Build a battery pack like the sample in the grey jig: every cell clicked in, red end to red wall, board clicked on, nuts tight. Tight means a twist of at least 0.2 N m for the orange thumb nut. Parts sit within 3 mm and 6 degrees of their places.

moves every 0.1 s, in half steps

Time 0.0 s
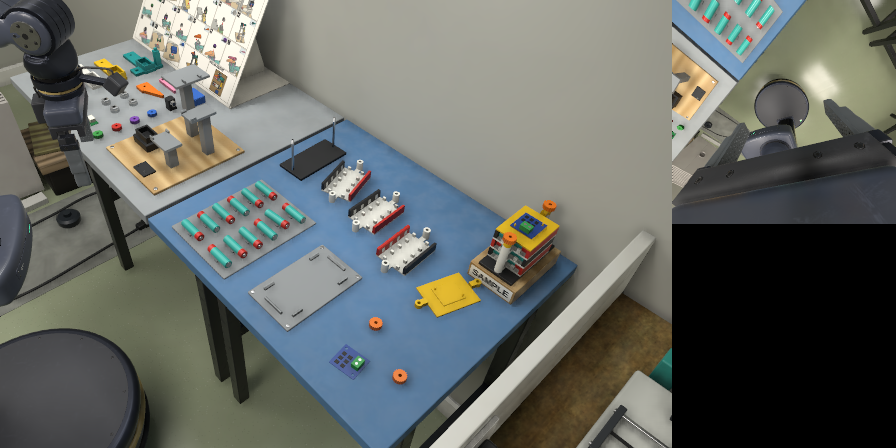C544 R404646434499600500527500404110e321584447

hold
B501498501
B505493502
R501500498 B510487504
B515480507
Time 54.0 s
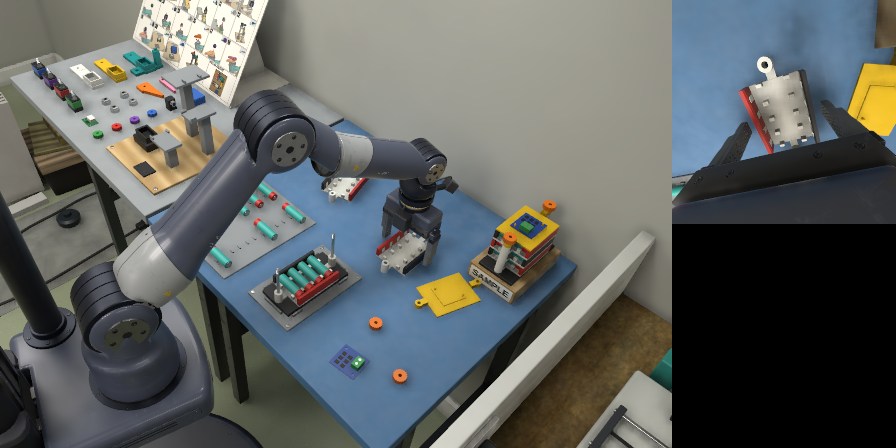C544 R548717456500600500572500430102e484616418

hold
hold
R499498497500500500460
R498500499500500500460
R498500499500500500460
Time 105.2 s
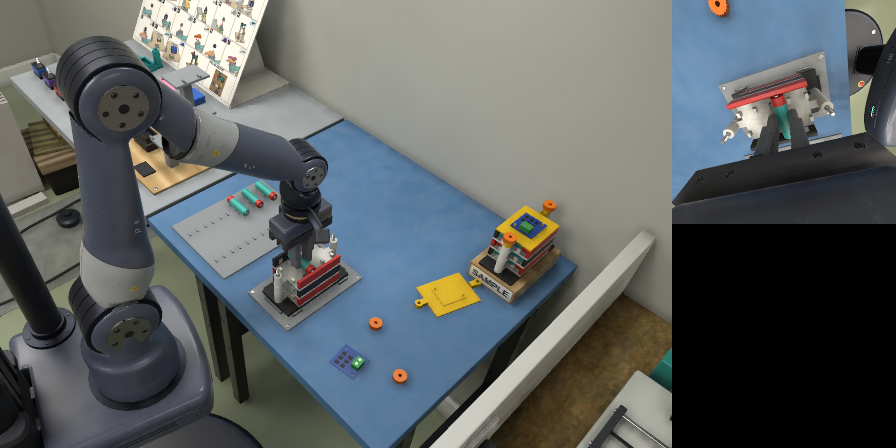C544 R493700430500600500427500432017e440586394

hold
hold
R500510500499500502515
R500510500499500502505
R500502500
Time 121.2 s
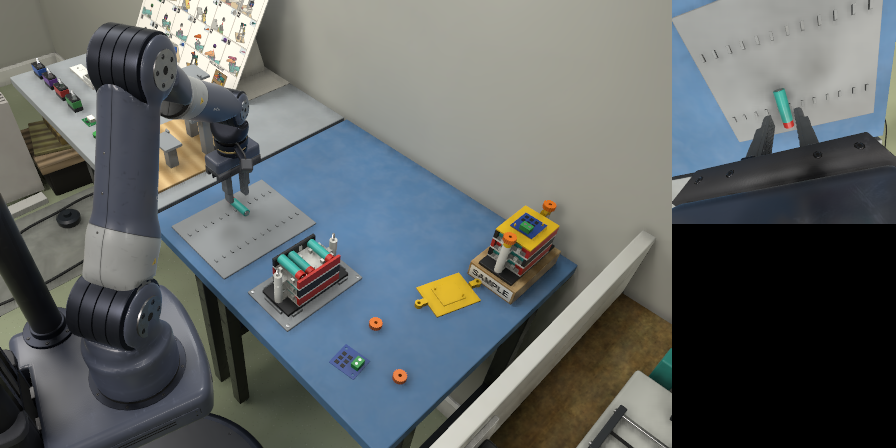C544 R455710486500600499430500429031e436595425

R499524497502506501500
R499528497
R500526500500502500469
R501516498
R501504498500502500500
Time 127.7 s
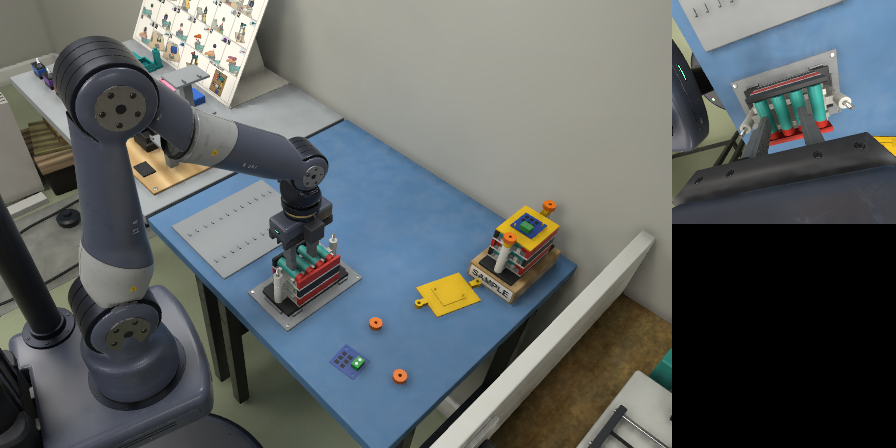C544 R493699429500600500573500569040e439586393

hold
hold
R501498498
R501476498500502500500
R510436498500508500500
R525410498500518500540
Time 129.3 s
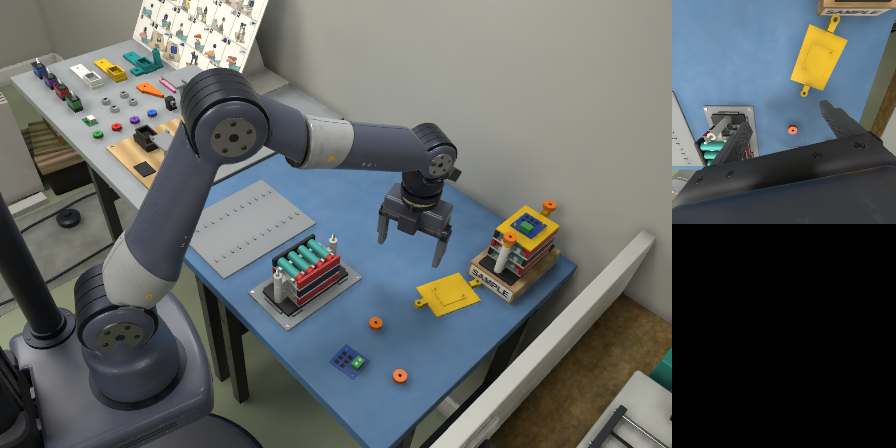C544 R546690428499600500583500445100e470598401

R599528497501574498500
R596538495501570498500
R577558498500558500500
R557578498500542500500
R529570499501522498500
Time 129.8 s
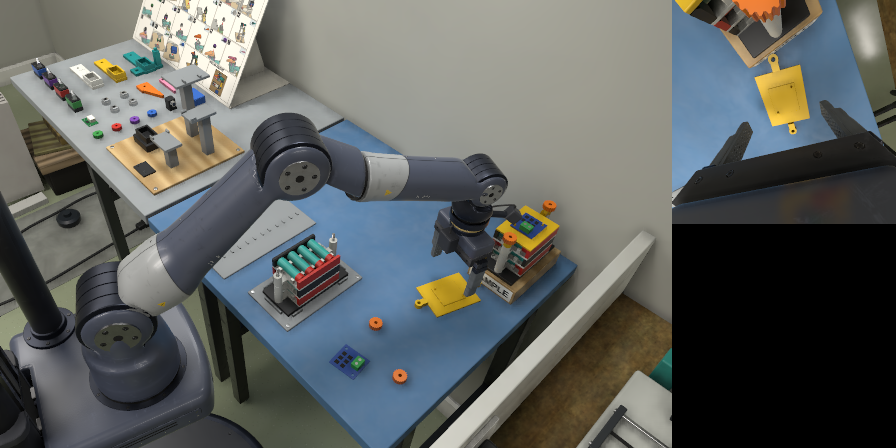C544 R567706428498600500544500410100e490616404

R509546499501508498500
R498522499
hold
R498498499
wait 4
R496498498
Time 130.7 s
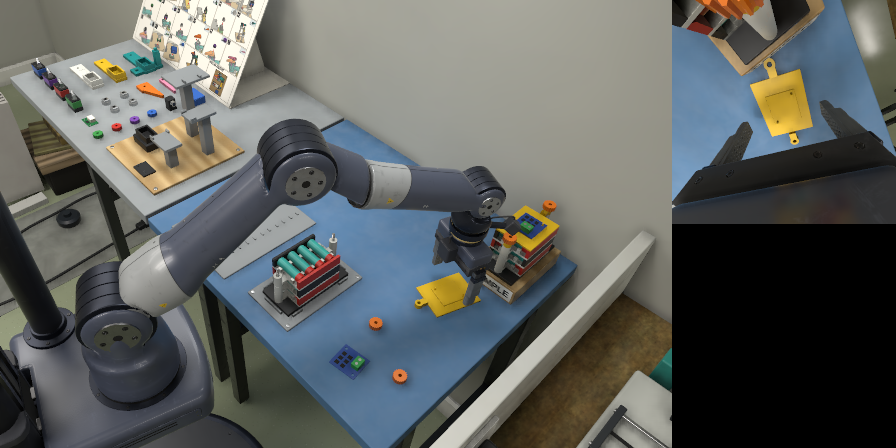C544 R567710428499600500543500410100e492619404

hold
hold
hold
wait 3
R498518499
R498536499
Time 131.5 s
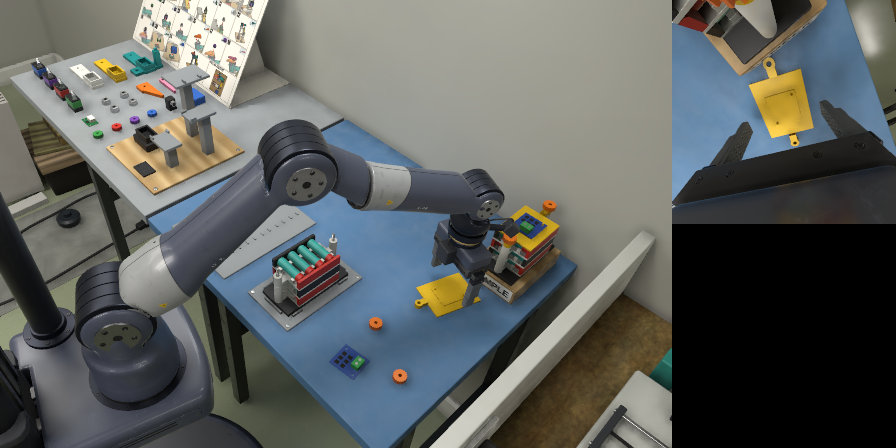C544 R567713428499600500543500410100e492619405

R500546500
R500540500
R498526499
hold
hold
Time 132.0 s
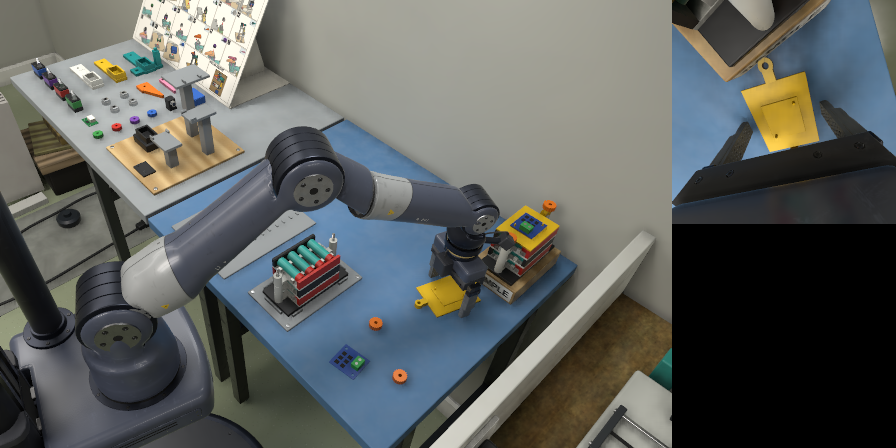C544 R567720428499600500543500410100e495622405

R498498499501500498460
R498498499501500498460
R498498499500500500460
R499500497500500500460
R501500498500500500490
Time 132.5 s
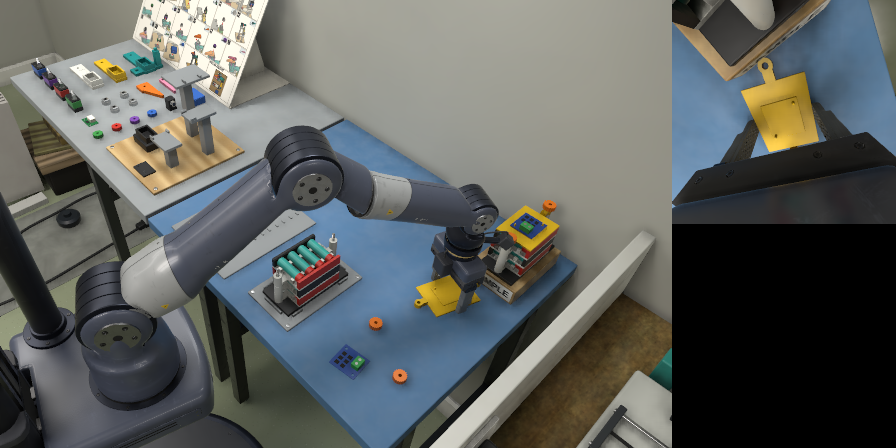C544 R567720428500600500543500410079e495622405

R499500497500500500490
R498500499500500500490
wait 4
R496484498
R493464495
R479434489500498500500
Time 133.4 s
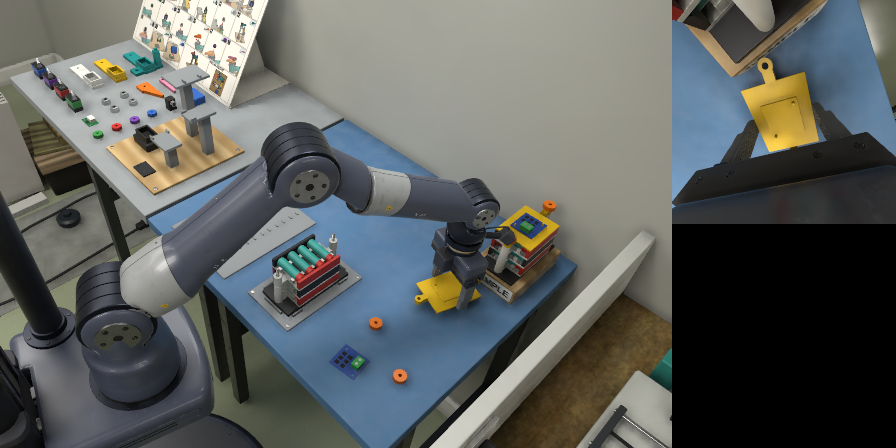C544 R566715427499600500543500410079e493620405

R463412480500496500500
R454400476500494500500
R447398477500492500500
R428412485500490500500
R408436496499488502500
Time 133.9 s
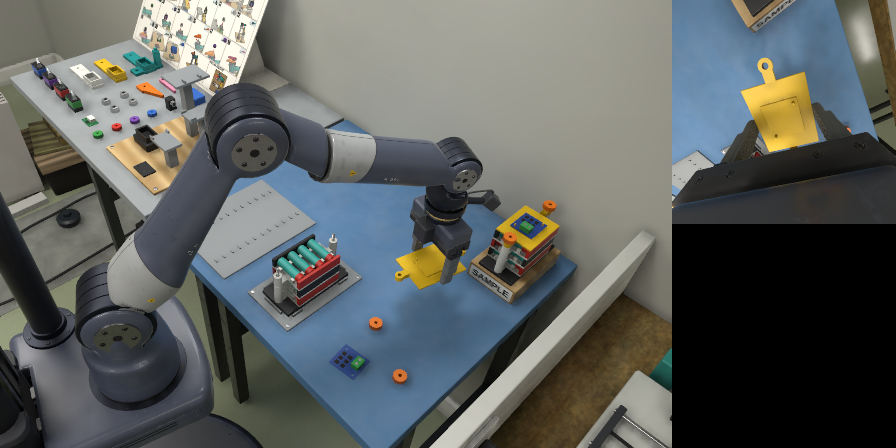C544 R551690423500600500549500413079e477603399

R395462507499486502500
R384482516499486502500
R383496520499486502500
R381498519500486500500
R383498520500486500500
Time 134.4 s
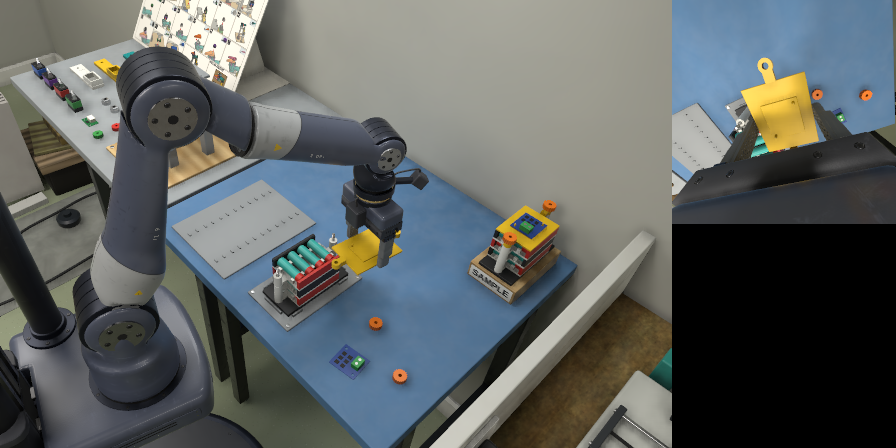C544 R520687427500600500560499420079e454590396

R383498520502486501500
R390502518501486503500
R400508516499486502500
R434516513
R467524506501496503500
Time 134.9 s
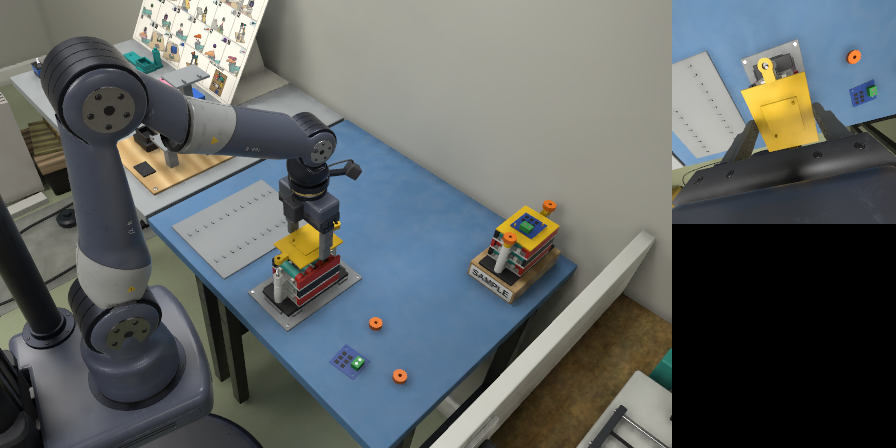C544 R496689432500600499568499427079e436585391

R491518501
R498506499
hold
hold
hold
hold
hold
hold
R501500498
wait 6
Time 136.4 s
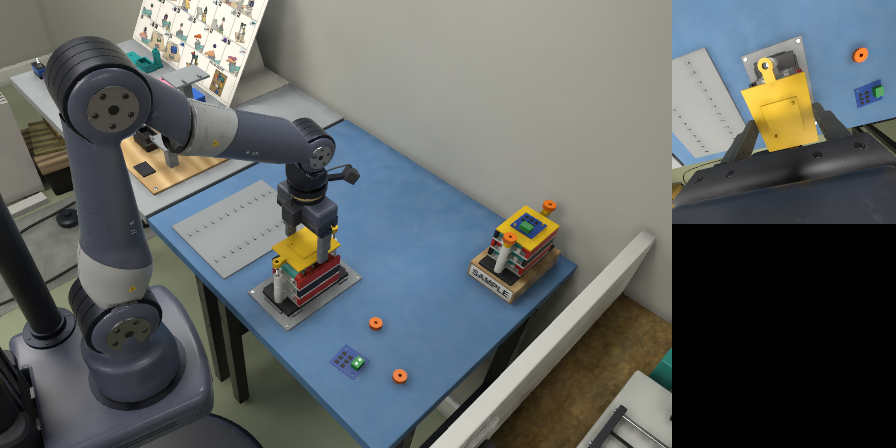C544 R495691432499600500569500427079e437585392

R501506498
R501514498
R500520500
R500520500
R501518498
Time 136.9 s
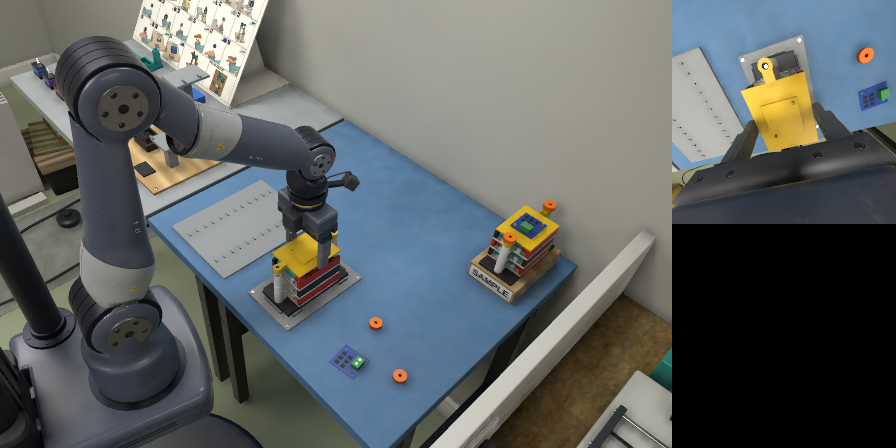C544 R495695432499600500569500428079e439586393

R499516497
hold
hold
hold
R500504500
R501508498
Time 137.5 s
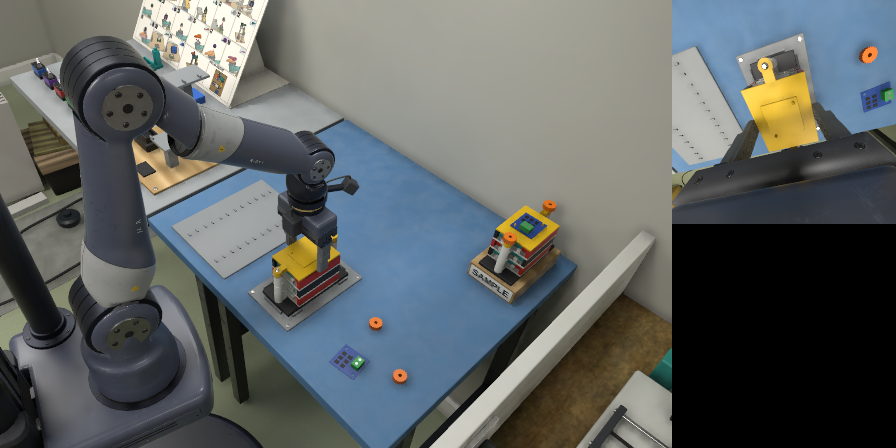C544 R495697432499600500569500427079e440586394

R501506498
hold
hold
R500504500500500500517
hold
hold
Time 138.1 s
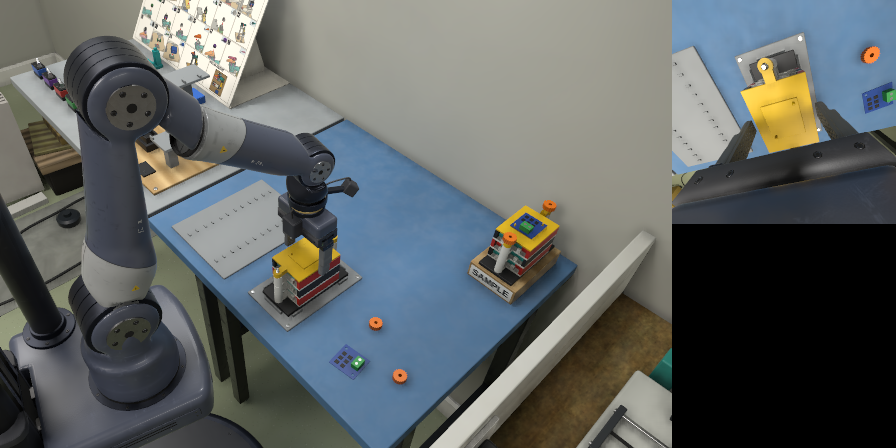C544 R495698432499600500569500427092e441586395

hold
R500488496
R501468494
R514458473501498498460
R534462436501494498460
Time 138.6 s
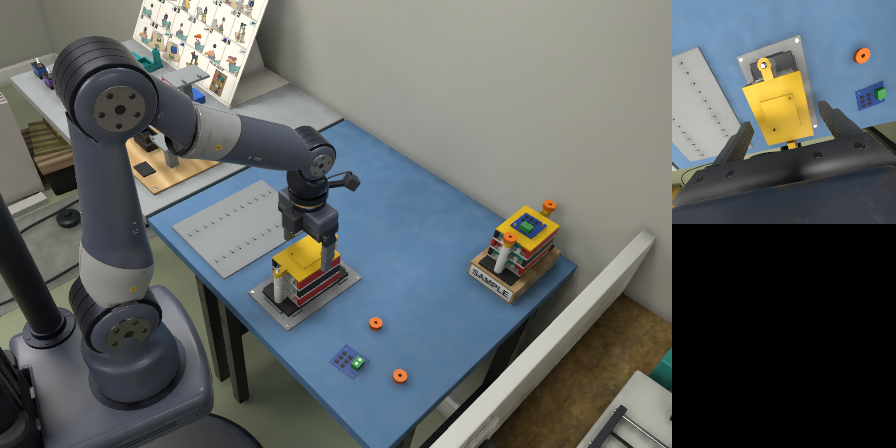C544 R496693429500600500569500428090e438585392

R551480406500490500460
R559508393499490502460
R562528385498490499461
R562536385498490499500
R558544390498490499500
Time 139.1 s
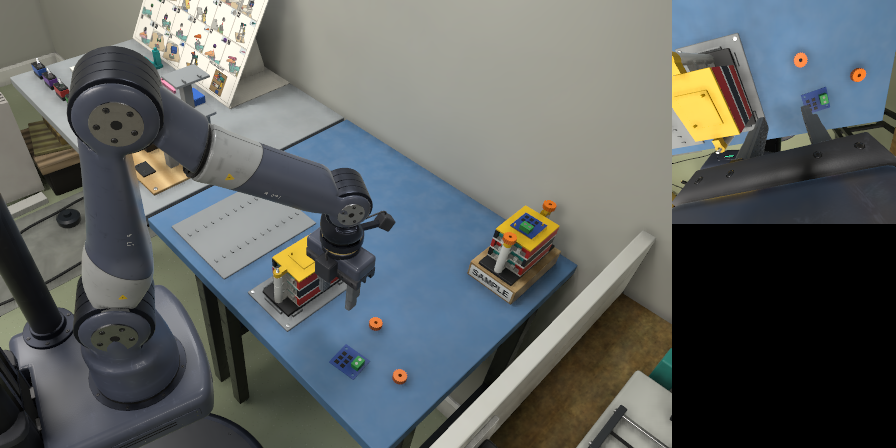C544 R511695402499600500575501434045e445586387

R553560401498492499500
R540564426498494499500
R520556463498496499500
R506540487
R501518498
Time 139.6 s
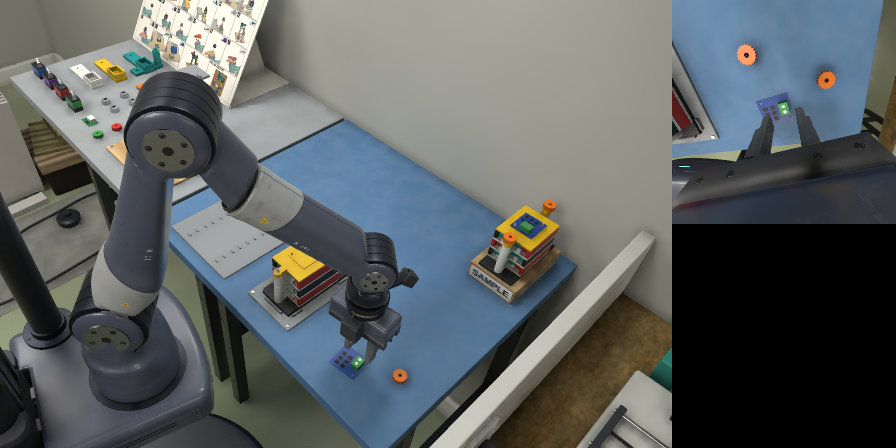C544 R520709386499600500579501438033e460591384

hold
hold
R498500499
hold
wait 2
R500516500
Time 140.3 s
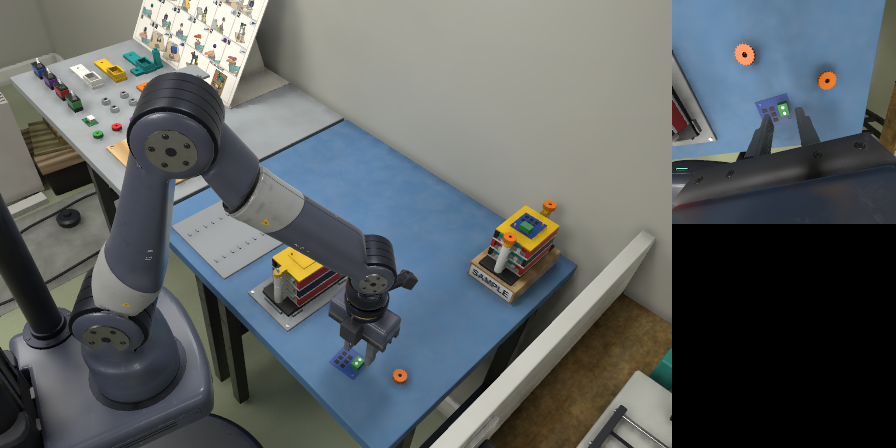C544 R520710386499600500579500438033e460591384

R498532499
R498540499
R498536499
R500520500
R500506500
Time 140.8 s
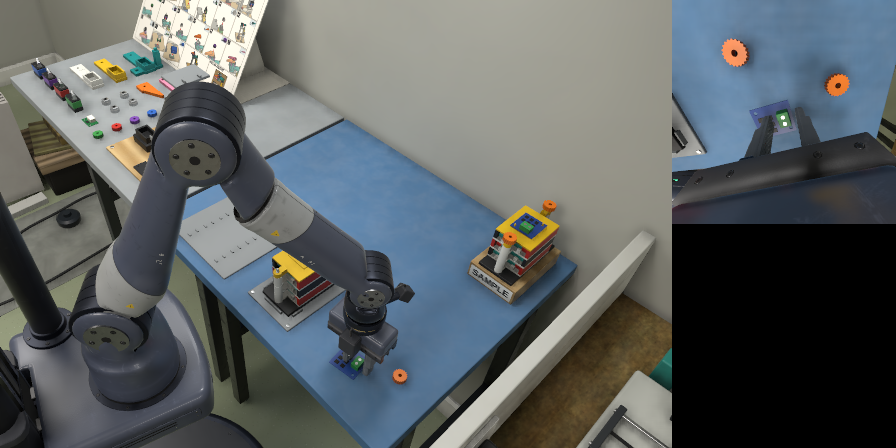C544 R520718386499600500579501438033e466594384

hold
R498498499501502498467
hold
R498500499500500500500
hold
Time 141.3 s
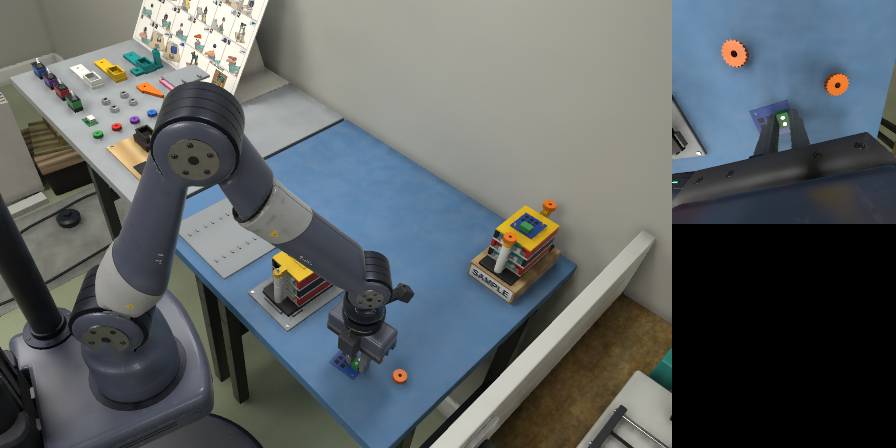C544 R520718386500600500578500438016e466594384

hold
hold
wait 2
R498480499
R497458503500504500500
R488430519500522500500
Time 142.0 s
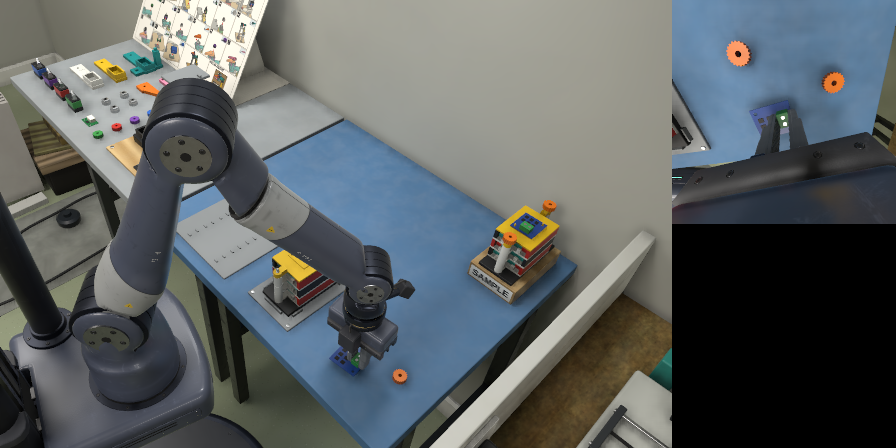C544 R519714386500600500578500437015e462592384

R476412535500540500500
R465420550500558500500
R459442561502572501500
R456460566502580501500
R456472566502578501500
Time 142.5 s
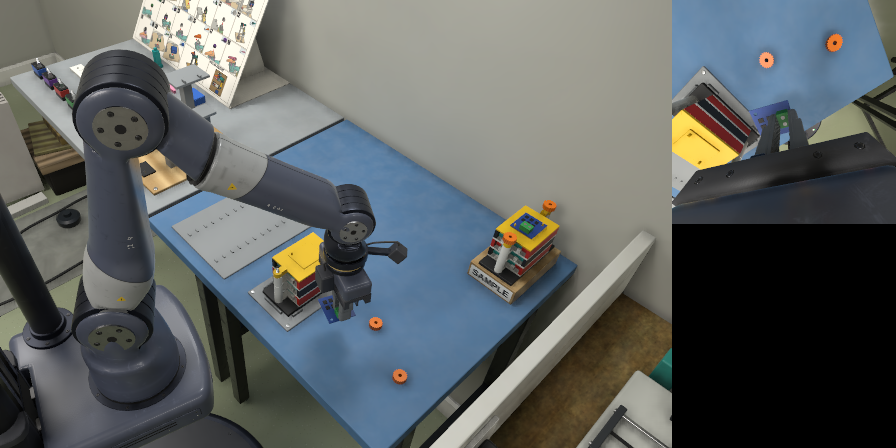C544 R510696400500600499531499405015e444586387

R458474567502578501500
R456474566502578501500
R456474568502580501500
R457476564502578501500
R457482564502578501500
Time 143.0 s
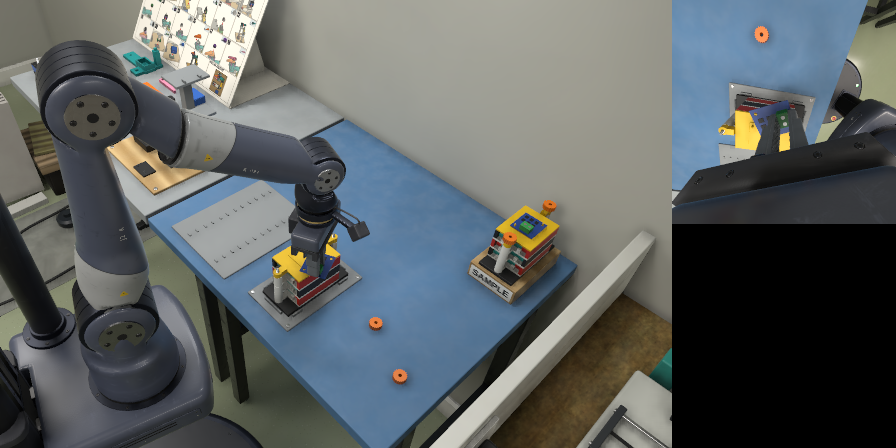C544 R499689419501600499459499409015e434585388

R462492558502570501500
R473510543501552503500
R486522522502528501500
R494518508502512501500
hold
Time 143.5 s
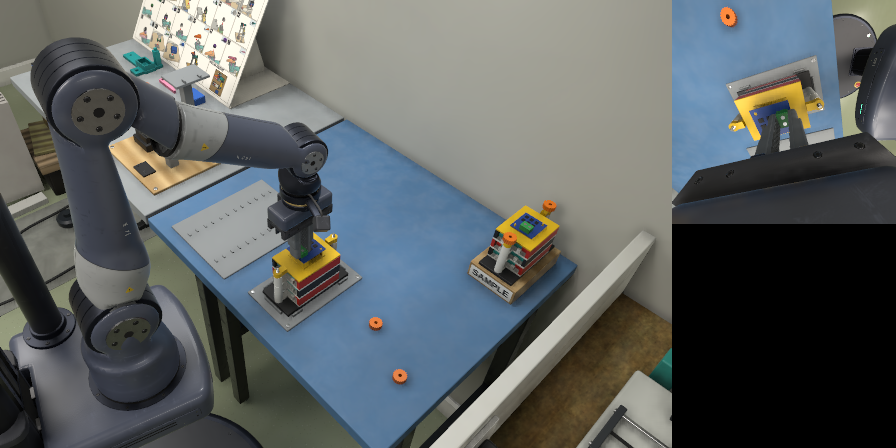C544 R493691428500600500427500431015e434585390

hold
hold
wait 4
R501506498
R500512500
R500516500498502499500
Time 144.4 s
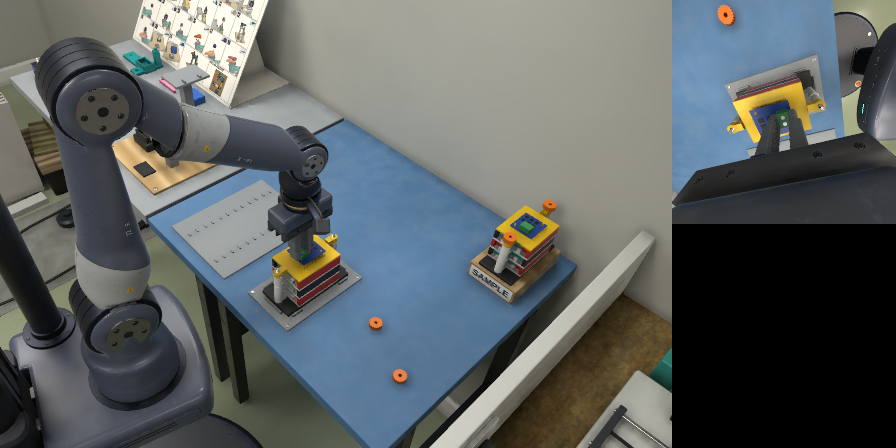C544 R493693428500600500427500432015e435585390

R500516500
R500516500
R501512498
R501510498
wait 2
R500502500
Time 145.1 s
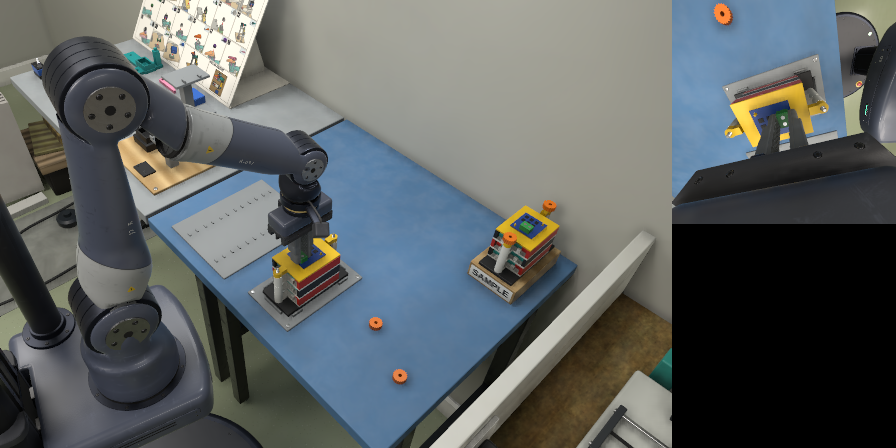C544 R493695428500600499427499432015e437585392

R500494500
R500492500
hold
hold
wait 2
R501504498
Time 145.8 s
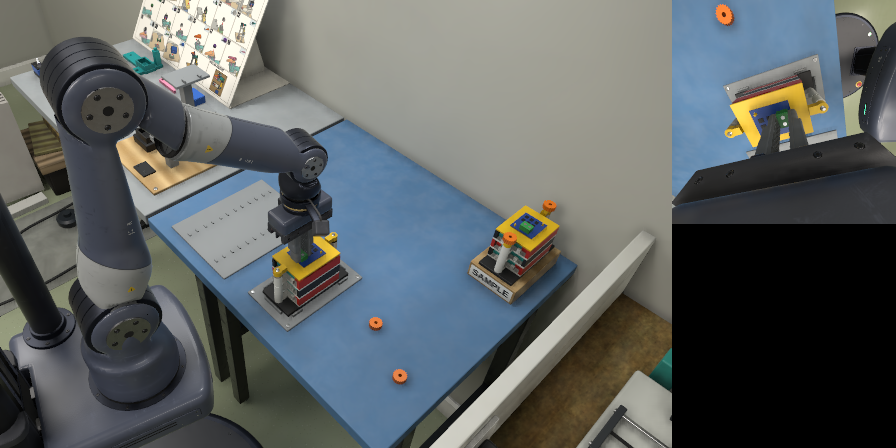C544 R493694428500600499427499432015e436585391

R501508498
hold
R500502500501500498514
R500502500501500498511
hold
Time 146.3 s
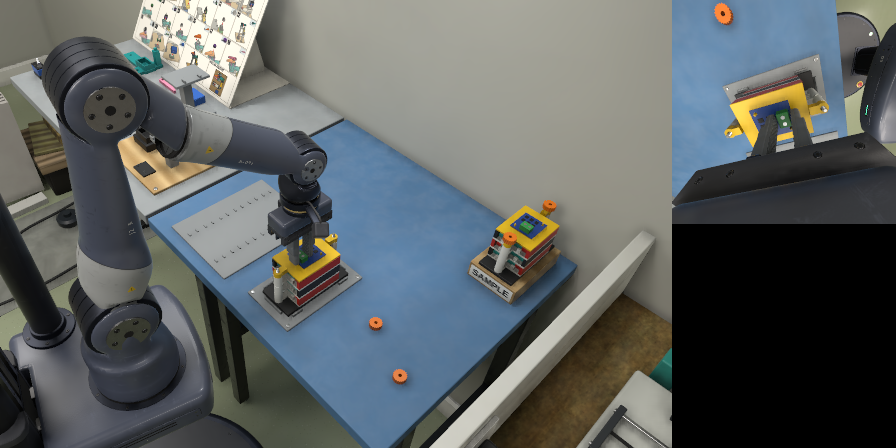C544 R493695429501600499427500432026e436585391

hold
R499496497500498500500
R502484496500494500500
R507472494502488501520
R521474487500466500500
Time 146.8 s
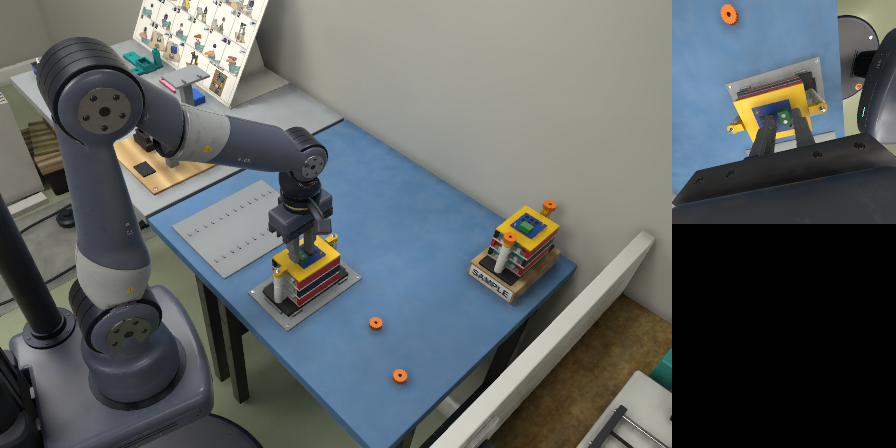C544 R493692428500600500430500429027e435585390

R533482479500442500500
R538494477499432502500
R541504474499426502500
R543510477500426500500
R541514474501424498500
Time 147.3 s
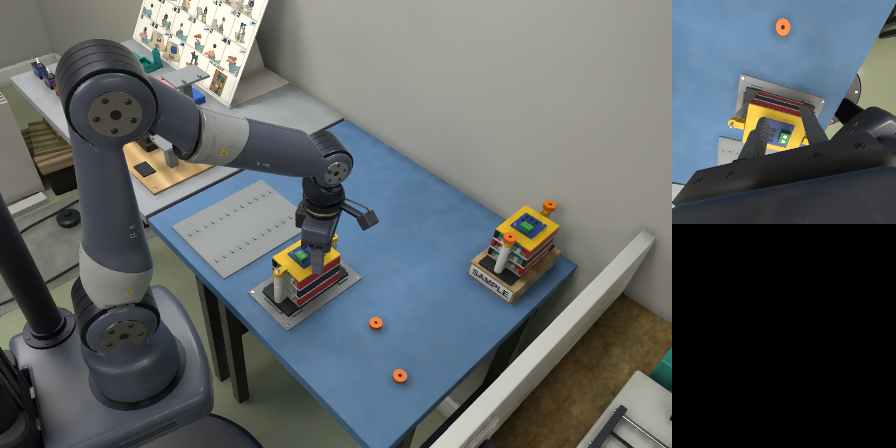C544 R503691422499600500484500401046e440586391

R541516474499424497500
R541516474498426499500
R543516477500426500500
R541516476500426500500
R541516476498426499500
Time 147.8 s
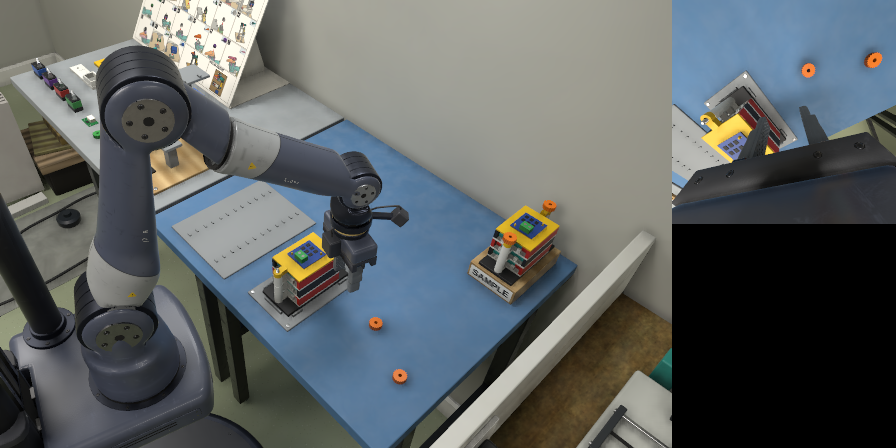C544 R515696416500600500551500414046e450588392

R541518474498424499500
R541522474500426500500
R541528476500426500500
R538540477501430498500
R535548480501438498500
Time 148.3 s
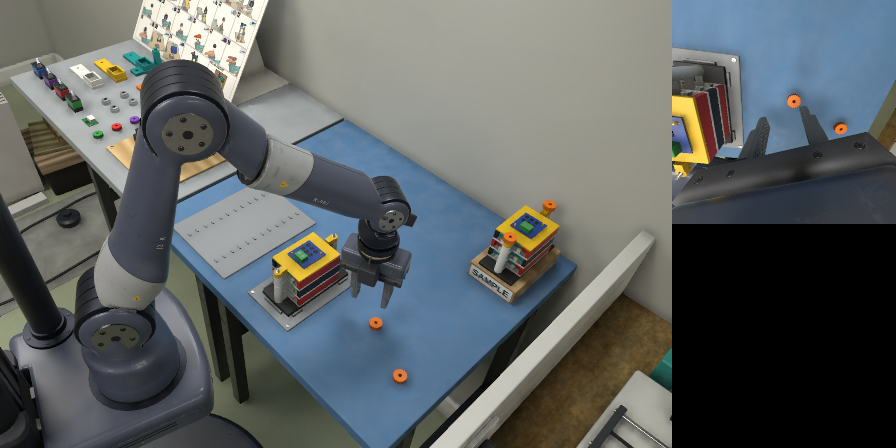C544 R526703410499600500594501466046e461592393

R522546485500462500500
R509538493498482499500
R501520498
hold
hold
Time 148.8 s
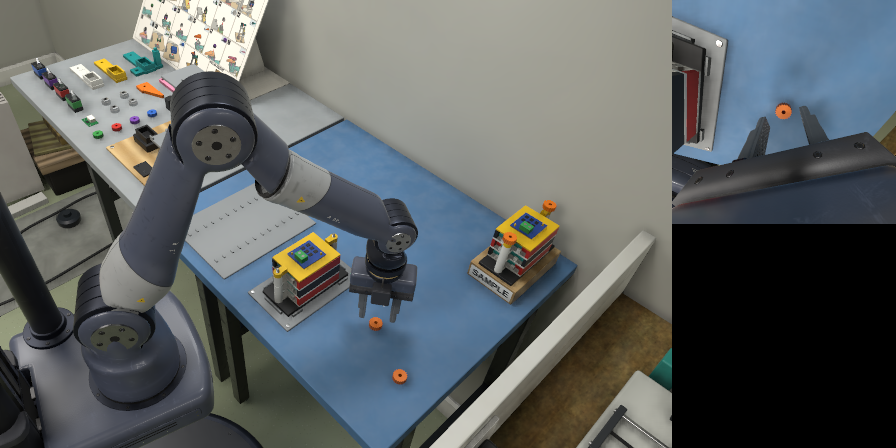C544 R529712408500600499599500485046e468596394

hold
hold
R498514499
R498528499
R498536499
R498532499
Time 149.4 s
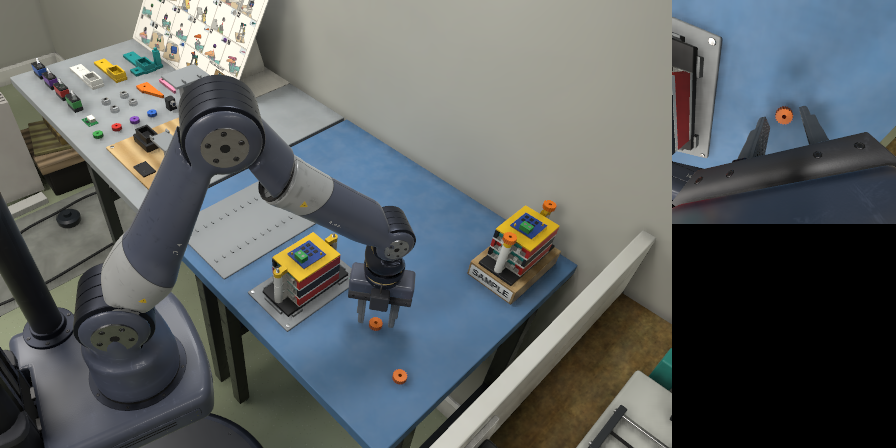C544 R529717408500600499599500484046e471598394

R498518499
hold
hold
R500498500502500501460
R500500500502500501460
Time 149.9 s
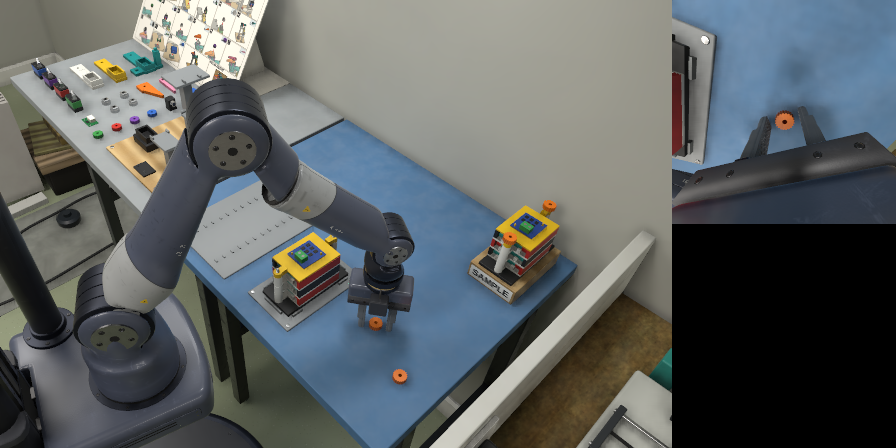C544 R529719408499600500599501484037e472598395

R501500498500500500460
hold
R498498499
hold
hold
hold
